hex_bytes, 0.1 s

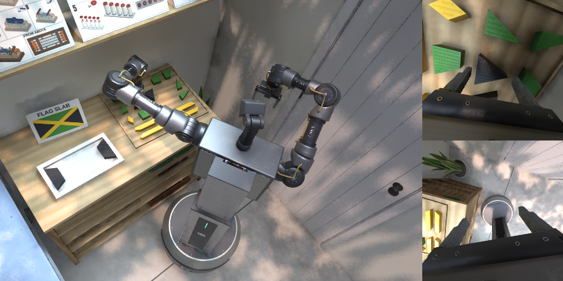R 517 1300 1095, 0 100 0, 93 0 -36, 110. L -173 1524 1192, 0 100 0, -64 0 77, 89. Base. Camera 1574, 15 84 53, 98 -17 0

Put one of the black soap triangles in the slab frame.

8008008008008008000007FB7FF82C800800800304800800800
